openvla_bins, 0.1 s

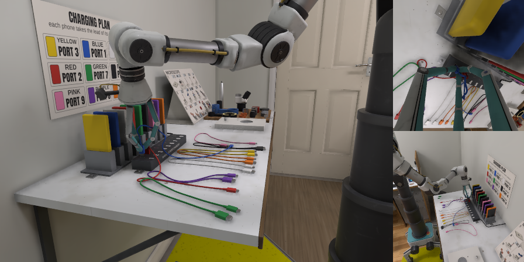R -157 44 735, 0 86 52, 26 -50 83, 0, tips 0 -11 197, 3 3 200, -3 3 199. Base. Camera 286, -2 -97 -25

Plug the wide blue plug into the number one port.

128 130 128 128 128 128 105 128 128 128 128 128 128 128 128 128 128 128 128
